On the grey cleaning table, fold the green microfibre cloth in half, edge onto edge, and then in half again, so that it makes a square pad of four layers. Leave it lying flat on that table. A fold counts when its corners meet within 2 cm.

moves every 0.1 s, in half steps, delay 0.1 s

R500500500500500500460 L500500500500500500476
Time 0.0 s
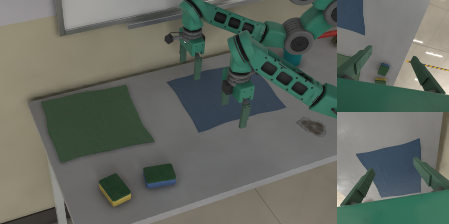C541 R525800656500600500459500591104e615765662 L556784580500600500541500409104e641757558

R493502494500494500460 L496504501500504500500
R483506484500486500460 L489510502500512500500
R467510473500474500500 L481520504500522500500
R454516464500466500460 L472526504500530500500
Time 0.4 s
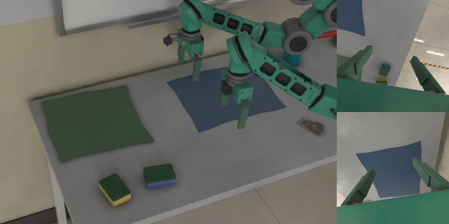C541 R523801655500600500454500589097e614765662 L555786580500600500536500407101e640758558

R447518458500460500460 L469530504500534500500
R446518454500458500460 L469530504500534500500e474518505
R446518454500456502460 L469532504500534500500e480510506
R446520456500456502468e471502494 L470534506500536500500e479510504
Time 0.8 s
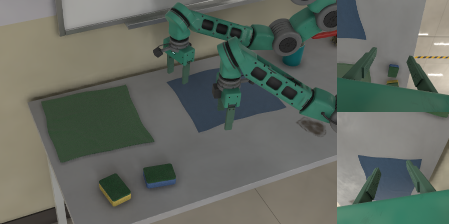C541 R513804646501600501432500573062e604766660 L549791581500600500514500401080e635762559

R446520456498458502500e477494493 L468532506500536500500e478512506
R444518455500458500500e475488493 L468530507502536502500e478514506
R442518453500458500500 L468532506502536502500
R442518455500456500500 L469534504500536500500
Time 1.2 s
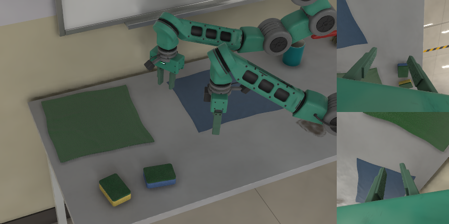C541 R503808638500600500414499551035e595764658 L543798582500600500490500401080e630764560

R444518455500456500500 L469532504500536500500
R446518456500458500500 L468530507500536500500
R446518456500458500500 L470532506500536502500
R446520454498458502500 L470532506500534500500
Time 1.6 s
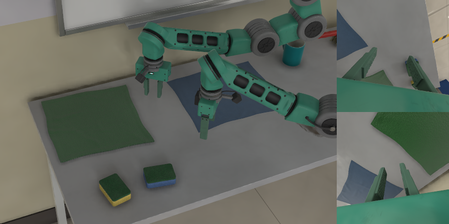C541 R492812629501600501403501524035e583762654 L537804583500600500466500406080e625767561

R446520456498458502500 L468532506500534500500
R446520456500458502500 L468532506500536500500
R446518456500456502500 L468532506502536502500
R446518456500456502500 L471532504502536502500
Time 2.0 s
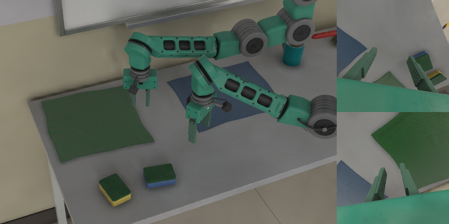C541 R482815620500600501400500496035e573760650 L531811584501600500444500417080e620769562

R446520456500458502500 L468532506500534500500
R444520455500458502500 L468532506500534500500
R446520458498458500500 L468530506500534500500
R447518460498460500500 L471530504500534502500
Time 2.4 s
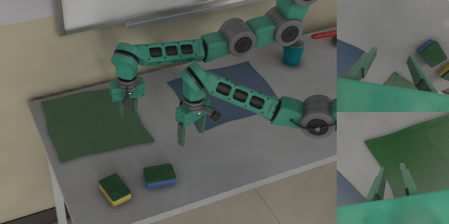C541 R471819612500600501406500467035e562756644 L524817585500600500427500432080e615769564

R456516464500466502500 L476526505500530500500
R465512470500474502500 L481520504502522500500
R479508483500484502500e480494488 L489512502502514500500e492496500
R489504492
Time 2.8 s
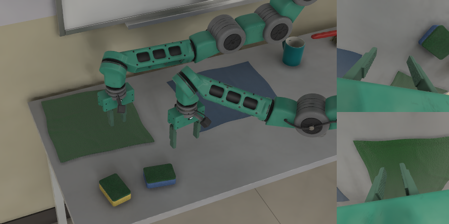C541 R463822605501600500415501448035e552750639 L520821586501600500415501447080e611769564

hold
hold
hold
B501500499
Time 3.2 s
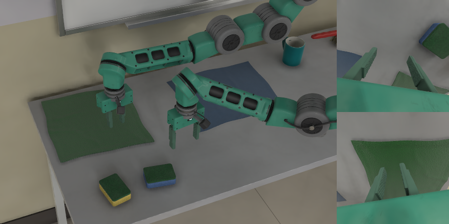C541 R463822605500600500416500446035e551750638 L520822586500600500414500448080e611769564

R500500502500498500500 B509499493
B524498483
L492498500 B539496472
B552494463
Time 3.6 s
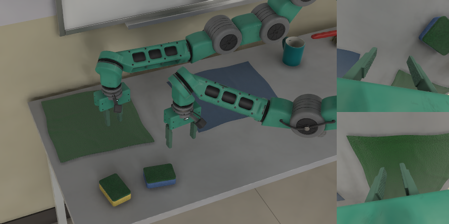C541 R459823608500600500414500448035e548750639 L515823588501600500413501451080e607769563

B558493459
B560493457
B556493460
B548494466
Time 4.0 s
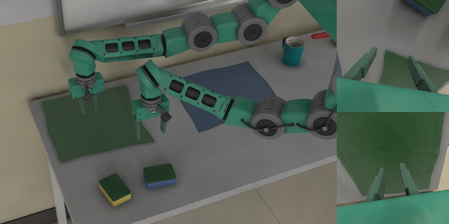C541 R435822622500600500409500459035e530750642 L489822595500600500408500461080e580769561

B534496475
B518498486
hold
hold
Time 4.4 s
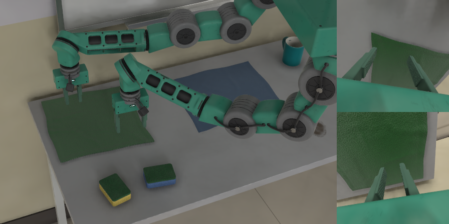C541 R424822631500600500407500464035e518750646 L476822601500600500406500467080e562769560

hold
hold
hold
hold
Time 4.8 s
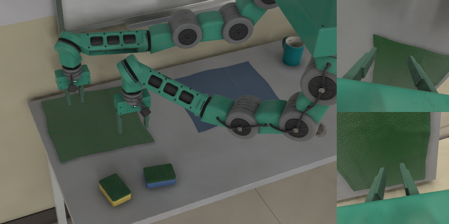C541 R425822631500600500407500464035e518750646 L477822601500600500406500467080e562769560

hold
R500500500 L496518497
L493536496
L493550494
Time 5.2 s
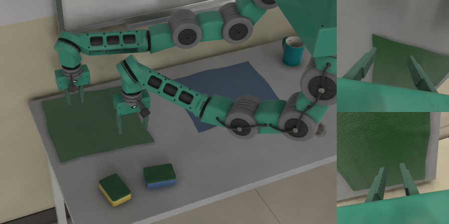C541 R425822631500600500407500464035e518750646 L477824600500600500406500467080e562769560

L495548497
L496544497500500502500
L498534498
L500526500
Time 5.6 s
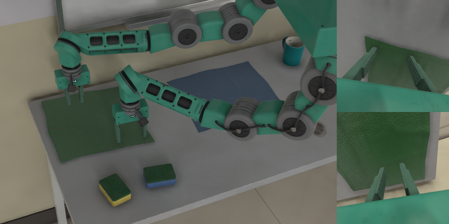C541 R425822631500600500407500464035e518750646 L476833600500600500406500467080e561771560

L500518500
hold
hold
hold
L511506496
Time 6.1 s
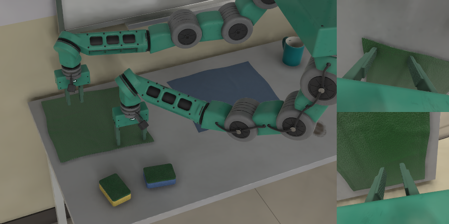C541 R425822631500600500407500464035e518750646 L475835600500600500406500467079e562771560

L521508490
L534508485
L543508479
L554508475
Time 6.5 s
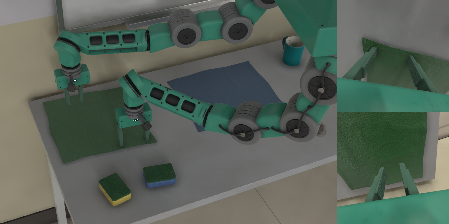C541 R425822631500600500407500464035e518750646 L479835598499600500406499467079e565773559

L561508472
L564508469
L566508469
L564508469
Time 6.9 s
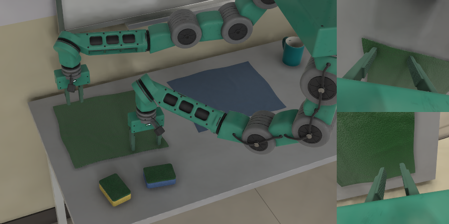C541 R425822631500600500407500464035e518750646 L489835593499600501406499467079e575778554

L564508469
L559508472
L554508475
L543506479
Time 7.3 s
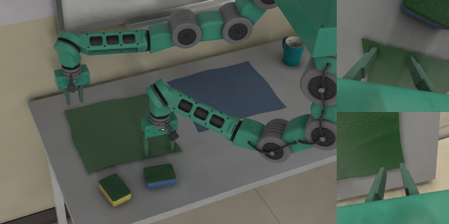C541 R425822631500600500407500464035e518750646 L500835588499600501406499467079e586781549

L534504483
L519492488
L502476490498500498490
R498502500 L474456486500500498490
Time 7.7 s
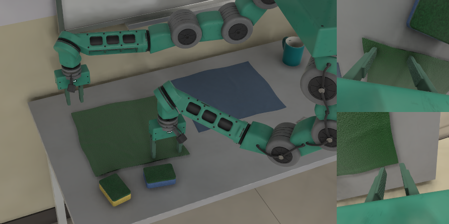C541 R425822631500600500407500464035e518750646 L506835585500600500406500467080e592782546

R496502499 L449446481500500500460
R494502499 L426450472500500500460
L415460468500498500460
R500504500 L405470464500498500460
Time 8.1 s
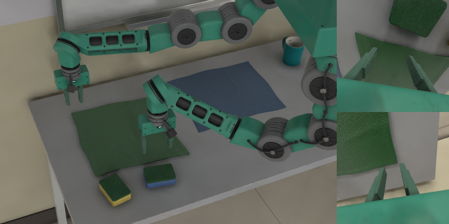C541 R425822631500600500407500464035e518749645 L495825581500600500406500467074e585779548

R498502500 L404480461500498500463
R498504500 L402488461
L400494460
R498502500 L400498460
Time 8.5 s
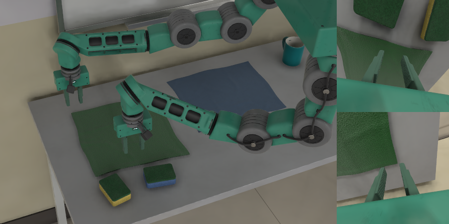C541 R424823631500600500407500464035e517749645 L477822574501600501406501466039e569773550

L402502461
R498502500 L405504464
R498504500500502500500 L411508465
R498504500 L428510473499498504500
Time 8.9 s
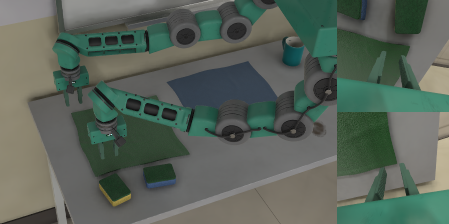C541 R424823631500600500407500464035e517749645 L458822566501600501406501466033e552764550

R498502500 L447512479
Re498504500 L473510490
R500502500
hold
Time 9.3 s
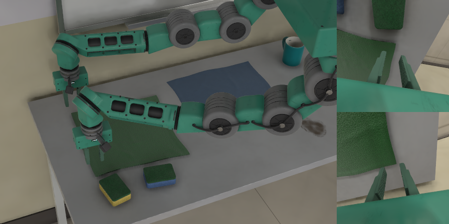C541 R423824630500600500406500465035e517749645 L449824563500600500406500465033e543757549

hold
hold
R498520500e496492499 L500522500e498490502
R498542498500498500500e496490499 L502542500e498496502
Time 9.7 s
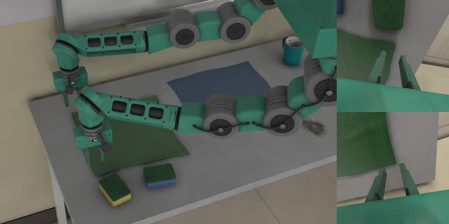C541 R423824630500600500406500465035e516750645 L449824563499600500406500465033e543758549

R498554498 L504554499
R498554498 L502552500500498500500
R498544500 L500546500
R498538500 L498538500
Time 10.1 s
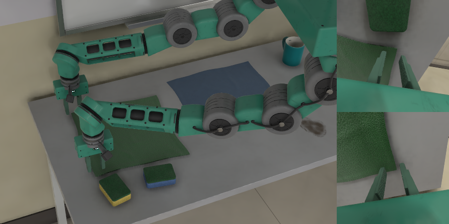C541 R423834630500600500407500464035e514749645 L449834563500600500407500464033e542758549

R498526500 L498526500
R500516500500500500492 L502518500500500500492
R504510501e508524502 L504508501e500500500
R509508504500500500484e516528503 L510508502500500500485e510510500
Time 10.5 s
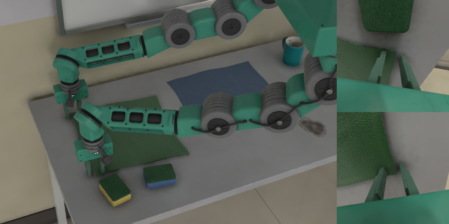C541 R423838630500600500407500464034e513749644 L449838563500600500407500464033e541758549

R515508505e518526504 L514508503e514516501
R517508506500500500477e516514503 L516508503500500500479
R515508505e516516503 L513504505
R511504504500500500490e514516503 L511502504500500500492
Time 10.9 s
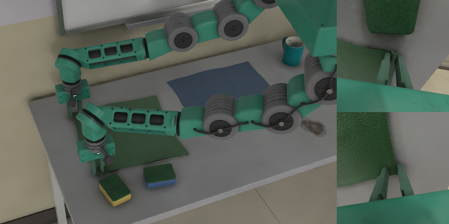C541 R425838631500600500407500464020e515753645 L451838563500600500407500464011e543759549

R511504504500500500492 L511502504500500500495
R509500504500500500495 L510502502
R508502502500500500494 L508500502
R504502501500500500493
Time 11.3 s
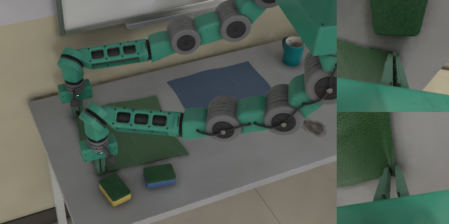C541 R426838632500600500407500464014e518756646 L453839564500600500407500464004e545761549

R502502500500500500493
L500500500498500500490
hold
hold
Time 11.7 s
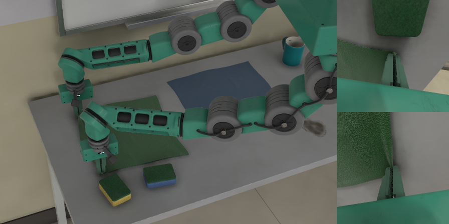C541 R427839632500600500407500464005e518756646 L453839564500600500407500464003e545761550

hold
hold
hold
R505486503 L505486503
R515470505 L513470505
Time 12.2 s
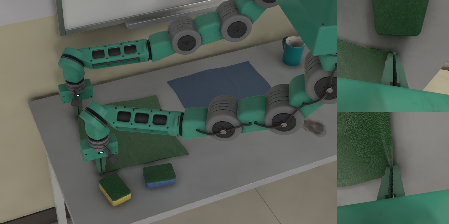C541 R427838632500600500407500464005e518756646 L453838564500600500407500464003e545761550

R527450510500500502500 L526450512500500502500e533526501
R538442514500500502500 L538440514500500502500
R549432521499500504500 L551432521497500504500
R562432525497500505500 L563430523497500505500
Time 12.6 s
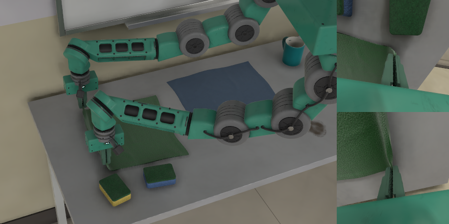C541 R432829634498600500407498464005e525760647 L458828566498600499407498464003e551765550

R573436530496500507500 L575436530496500507500
R583448532496500509500 L585448532496500509500
R587462535496500511500 L591462536496500511500
R591474536495500513500 L593474536495500513500
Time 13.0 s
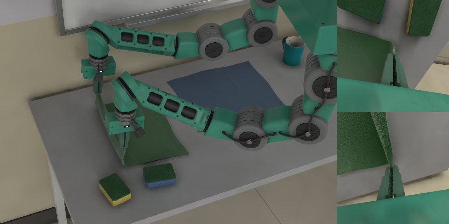C541 R446817639492600497407491465005e542766651 L473817572492600497407491464003e565771550

R593490536495500513500 L594488538493500515500
R595502536493500515500 L594502538493500515500
R592516538493500515500 L593516536493500515500
R590526537493500515500 L591526536495500515500
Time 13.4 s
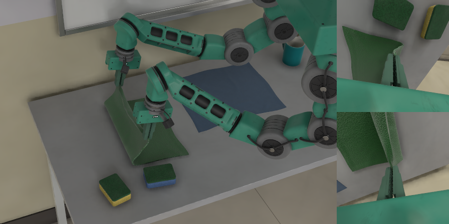C541 R464815646482598493408480465005e565773655 L491814579482598493408481465003e584777549

R585538534495500513500e622510501 L589538535495500515500
R580546529495500513500 L581546531495500513500
R568550527496500511500e600508492 L570552527496500511500e543508479
R555546522496500509500e552506495 L555548522496500509500e547512471
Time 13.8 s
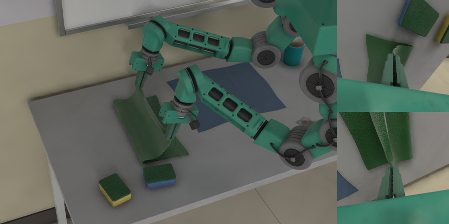C541 R480822653472595490411470466005e589775655 L508822586473596490411471466003e601781543

R537540516498500508500 L537542516496502507500
R524530511499500506500 L527530510499502506500
R517520506 L513518505499500504500
L505508503
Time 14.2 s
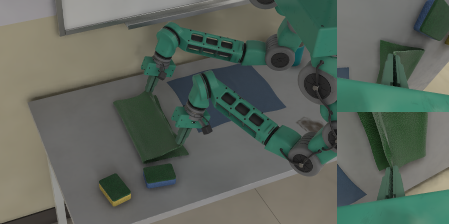C541 R488830656468594488412466467005e601776653 L515829589469594488412466467003e608783538

hold
hold
hold
hold
hold
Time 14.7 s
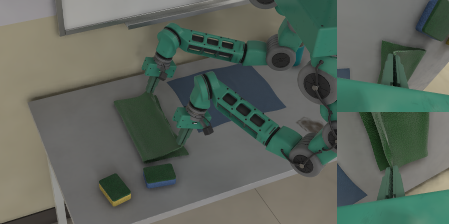C541 R488830656468594488412466467005e602776653 L515830589468594488412466467003e608783538

hold
R504508503 L504510501
R507518504 L507518504
R509524504e509512498 L509524504e503500496
R507520504500500500522e507512497 L507520506500500500522e503500496
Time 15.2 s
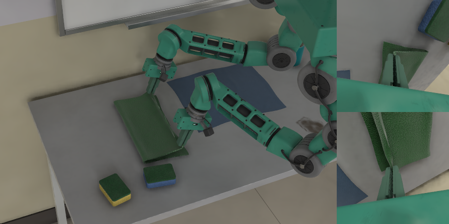C541 R489832656468594488412466467005e603776653 L516832589468594488412466467003e609783537

R502510502e504508499 L504512503e502500498
R500504500e502500498 Le502500498
Re502500500
hold
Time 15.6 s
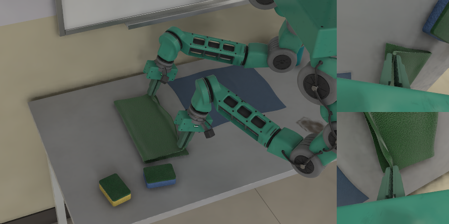C541 R489834657468594488412466467006e603778653 L517834590468594488412466466011e609783537

hold
hold
hold
hold
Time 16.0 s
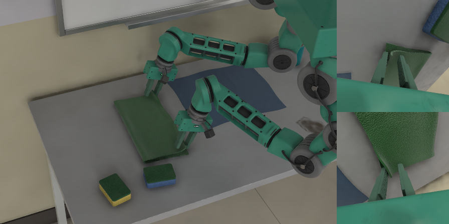C541 R489834657468594488412466467027e604778653 L517834590468594488412466467025e609783537

hold
R513484499498508498500 L510484500501508496500
R526466493495516495500 L521466498500516492500
R541450470494524491500 L528450485501526488500
R551448443492530488512 L527448471499532485512
R553452415494532489500 L520454453499532485500
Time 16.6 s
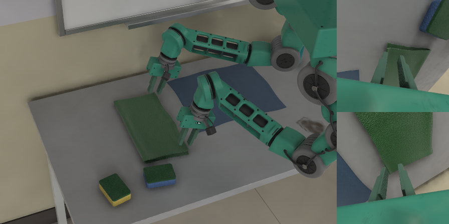C541 R494829655470595488408468476027e607776653 L520829589471595491408470475025e611782536

R552464401494530489500 L512462441501530488500
R547474391494526489500 L506474434501528488500
R544480389494524491500 L502480433502526490500
R540486388496522491500 L498486432502524490500
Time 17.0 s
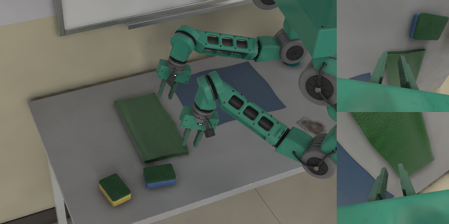C541 R504821637475596490403474496030e611773662 L523821579478598497403478495032e616780534

R540490386495522493500 L498490430502522492500
R539494384495520493500 L497494428500520492500
R539496384495520493500 L494496429501520494500
R537498383497520493500 L494498429502520492500
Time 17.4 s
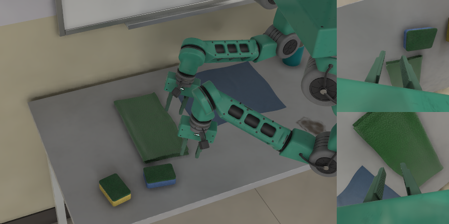C541 R512819615478597492403479511039e604775670 L523819565484599501402484510037e620779535

R537498385497520493500 L494500429501520494500
R537500385497518493500 L494502429501520494500
R537502383496518491500 L495502427503520495500
R537504385495518493500 L495504427503520495500
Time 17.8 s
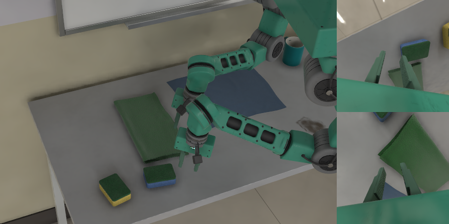C541 R519818593481598493405483525039e591779667 L522819551488599504404488524037e620780538

R535506385497518493500 L493504427503520495500
R537508385497520493500e469504455 L496508430504520493500e471510510
R539508385497520493500 L496508430503520495500
R537510391497520493500 L498510434503520495500
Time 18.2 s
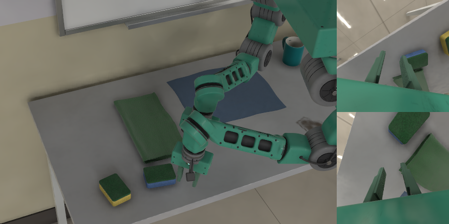C541 R526820570484599494408488537039e580781654 L521820537494599508407491536037e616780541

R536508395498520491500 L499510436505520495500
R530510416497516493500 L499508449505518495500
R523506439499512496500 L500506463503514496500
R512506470498506498500 L502504482
